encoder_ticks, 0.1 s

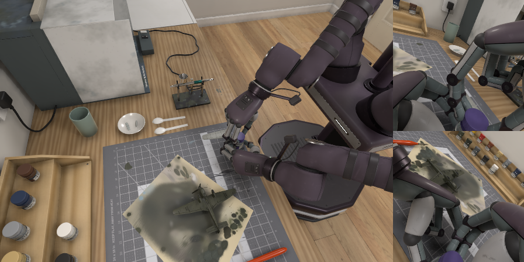R joints -63 48 -34 108 -6 6 21, 577 93 55, -1 0 -100, 92 39 -1, 25, tips 13 20 139, 24 60 140, 6 60 140, -9 34 59, -22 34 53. L joints 61 57 65 117 -31 11 12, 580 98 24, -15 -82 -56, -98 18 0, 30, tips 15 -17 140, 23 -62 140, 6 -62 141, -10 -36 58, -23 -36 52. Torso joints 405. Camera 827 453 634, -17 -57 -80, -97 26 2
1333,2592,1666,3279,1979,2116,2290,25,13,20,139,24,60,140,6,60,140,-9,34,59,-22,34,53,2746,2699,2791,3376,1694,2176,2190,30,15,-17,140,23,-62,140,6,-62,141,-10,-36,58,-23,-36,52,405

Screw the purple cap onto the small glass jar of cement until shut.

1147,2793,1456,3208,2137,2264,2584,9,18,54,128,21,44,133,5,44,133,-9,35,58,-23,35,52,2745,2698,2790,3376,1694,2174,2191,16,17,-53,129,21,-45,133,5,-44,133,-10,-37,58,-23,-36,52,405
